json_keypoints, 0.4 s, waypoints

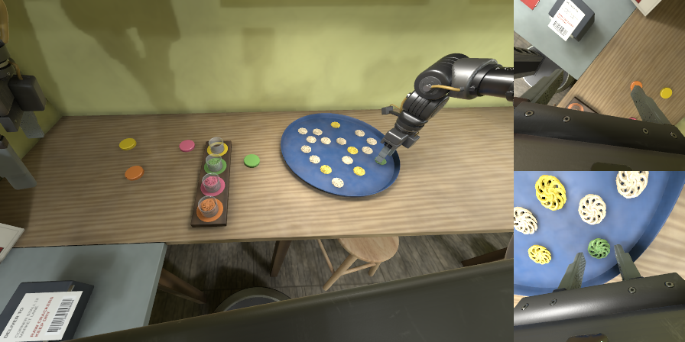R 524 -533 37, 0 0 -100, 43 -91 0, 48. L 384 305 327, -11 28 -95, 93 36 0, 110. Base. Head -9 52. Camera 125 -12 544, 61 -9 -78, -15 -99 0
{"right": {"points": [524.2, -532.8, 157.3, 509.9, -501.9, 37.3, 538.8, -563.3, 37.2]}, "left": {"points": [397.0, 271.5, 441.8, 444.2, 328.3, 327.1, 323.1, 280.9, 327.5]}, "base": [0.0, 0.0, 0.000], "head": [-0.151, 0.900]}

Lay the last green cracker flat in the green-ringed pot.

{"right": {"points": [524.3, -531.9, 138.5, 510.4, -501.2, 18.5, 539.2, -562.6, 18.6]}, "left": {"points": [396.6, 271.8, 441.9, 443.8, 328.5, 327.1, 322.7, 281.2, 327.5]}, "base": [0.0, 0.0, -0.001]}
